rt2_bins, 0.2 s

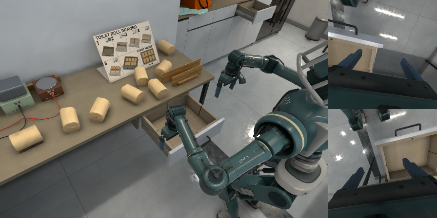R 410 70 980, 0 0 -100, 0 100 0, 110. L 370 459 874, 0 0 -100, 0 100 0, 110. Base. Camera -43 903 1727, 51 -46 -72, -61 -79 7

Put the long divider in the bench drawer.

0 128 128 128 128 128 128 0 128 128 128 128 128 128 0 131 123 133
